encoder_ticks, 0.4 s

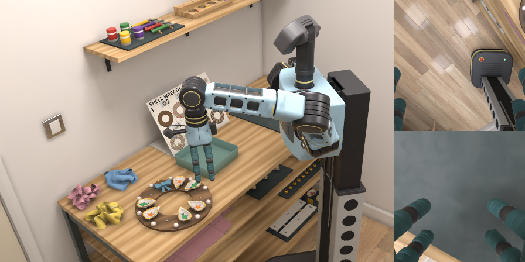R joints -53 20 89 76 54 -93 17, -111 -660 95, 0 0 -100, -18 -98 1, 55, tips 19 -36 131, 19 35 131, -19 36 131, -19 -36 131. L joints -17 141 28 77 -43 102 -78, 456 361 521, -1 -1 -100, 0 -100 1, 112, tips 19 66 131, 19 -66 131, -19 -66 131, -19 66 131. Torso joints 773. Base. Camera 490 1356 1242, -3 -85 -53, -99 9 -10
1441,2280,3055,2918,2663,991,2240,55,19,-36,131,19,35,131,-19,36,131,-19,-36,131,1855,3647,2369,2919,1555,3205,1163,112,19,66,131,19,-66,131,-19,-66,131,-19,66,131,773,0,0,2048

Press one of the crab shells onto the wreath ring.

1441,2279,3055,2923,2663,989,2244,55,19,-35,131,19,36,131,-19,36,130,-19,-36,131,1850,3649,2370,2913,1555,3204,1160,112,19,66,131,19,-66,131,-19,-66,131,-19,66,131,773,-78,-66,2048
